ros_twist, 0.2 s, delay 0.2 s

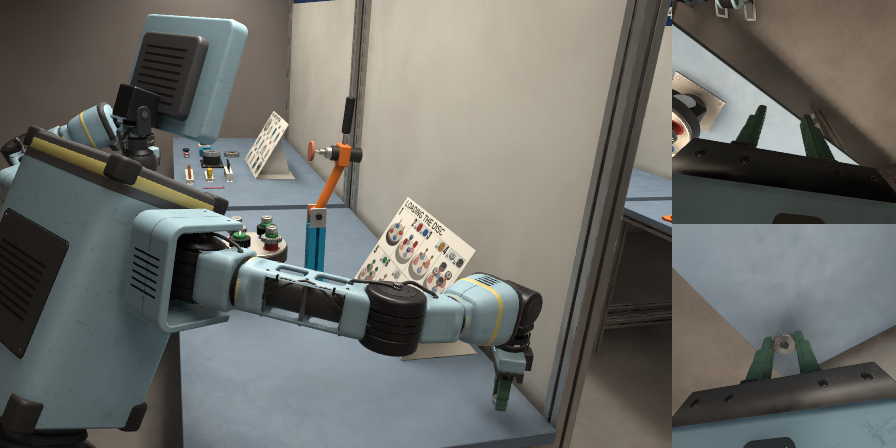R 502 -631 42, 0 0 -100, 84 55 0, 29. L 388 424 255, 0 -1 -100, 13 99 -1, 48. Base. Camera -477 -1002 719, 73 61 -32, 65 -75 6

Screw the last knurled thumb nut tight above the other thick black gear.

right_twist: {linear: {x: -0.005, y: 0.132, z: 0.117}, angular: {x: 0.00, y: -0.01, z: 0.22}}
right_gripper: {position: 0.000}
left_twist: {linear: {x: 0.000, y: 0.000, z: 0.000}, angular: {x: 0.00, y: 0.00, z: 0.00}}
left_gripper: {position: 0.048}
cmd_vel: {linear: {x: 0.000, y: 0.000}, angular: {z: 0.00}}
